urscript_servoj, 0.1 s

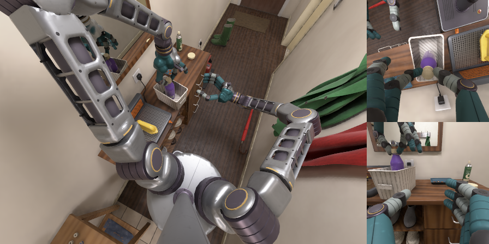R joints 23 87 23 72 51 61 -58, 726 185 87, 0 100 0, 100 0 0, 107, tips 0 -69 232, 37 66 234, 0 66 234, -37 67 235. L joints 24 18 11 117 -34 44 -5, 557 377 243, 2 0 -100, -96 28 -2, 29, tips 0 30 231, 37 -125 232, 0 -27 234, -37 -124 232. Torso joints 230. Camera 31 27 1020, 35 17 -92, 43 -91 0
servoj([0.3971, 1.5187, 0.3936, 1.2564, 0.8847, 1.0673, -1.0104]) # right
rq_move(119) # right
set_thumb([0.000, -0.069, 0.232]) # right
set_index([0.037, 0.066, 0.234]) # right
set_middle([0.000, 0.066, 0.234]) # right
set_ring([-0.037, 0.067, 0.235]) # right
servoj([0.4128, 0.3069, 0.1922, 2.0471, -0.5862, 0.7674, -0.0952]) # left
rq_move(218) # left
set_thumb([0.000, 0.030, 0.231]) # left
set_index([0.037, -0.125, 0.232]) # left
set_middle([0.000, -0.027, 0.234]) # left
set_ring([-0.037, -0.124, 0.232]) # left
set_torso([0.230])

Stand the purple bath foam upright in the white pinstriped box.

servoj([0.3971, 1.5195, 0.3936, 1.2551, 0.8842, 1.0687, -1.0100]) # right
rq_move(118) # right
set_thumb([0.000, -0.070, 0.232]) # right
set_index([0.037, 0.067, 0.234]) # right
set_middle([0.000, 0.067, 0.234]) # right
servoj([0.4128, 0.3098, 0.1885, 2.0537, -0.5934, 0.7540, -0.0901]) # left
rq_move(237) # left
set_thumb([0.000, 0.009, 0.224]) # left
set_index([0.037, -0.124, 0.233]) # left
set_middle([0.000, 0.008, 0.219]) # left
